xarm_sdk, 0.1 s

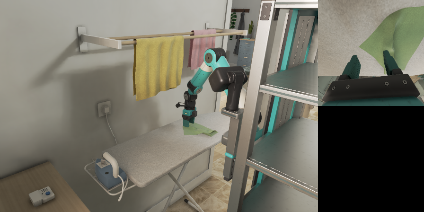R 632 -155 952, -1 0 -100, 20 -98 0, 60. Camera -253 935 1627, 68 -63 -37, -68 -74 2
arm.set_servo_cartesian([631.9, -155.0, 952.2, 179.9, 0.4, 11.6])
arm.set_gripper_position(545)

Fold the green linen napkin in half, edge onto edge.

arm.set_servo_cartesian([636.6, -150.9, 952.5, 179.9, 0.3, 11.9])
